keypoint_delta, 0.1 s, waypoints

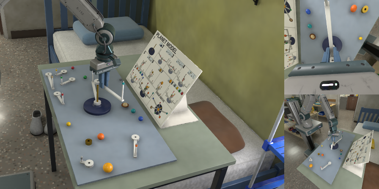R -96 709 1117, 0 100 0, -74 0 -68, 11. Base. Camera 865, 5 56 83, 100 -9 0

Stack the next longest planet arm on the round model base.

R499509500492501493509501507 B501500500
